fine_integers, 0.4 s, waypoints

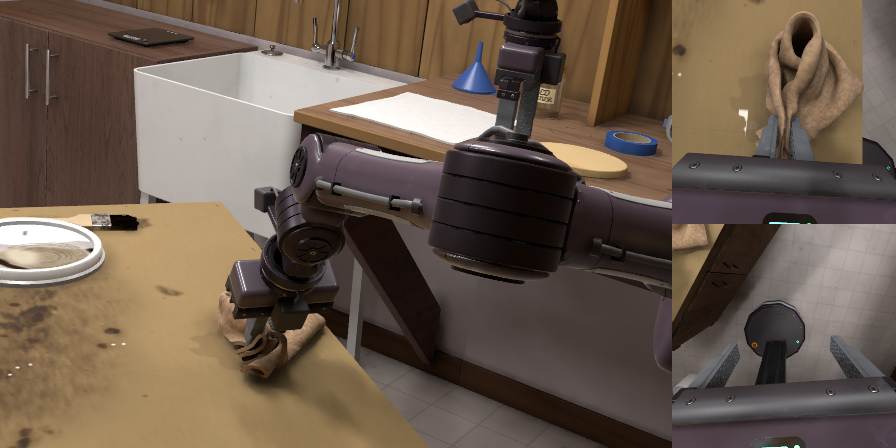R 359 -109 1166, 0 0 -100, 0 -100 0, 110. L 552 169 949, 36 -36 -86, -71 -71 0, 13. Camera 105 1173 1492, 33 -88 -34, -92 -38 11
35866,-10892,116561,-31402,0,8,11000,55219,16911,94894,26293,-10927,7184,1321

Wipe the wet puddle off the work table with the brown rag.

35911,-10844,116544,-31405,3,-1,11000,57280,19035,94588,26366,-10922,7082,679
